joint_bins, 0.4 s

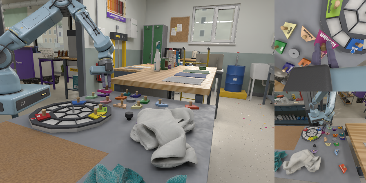R joints -36 45 -43 107 5 34 45, 582 -21 106, 16 -37 -91, -88 -48 5, 14. Torso joints 531. Base. Camera 734 -825 268, -2 97 -23, 100 3 3

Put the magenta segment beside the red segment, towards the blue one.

123 128 106 152 136 134 154 36 128 128 128 128
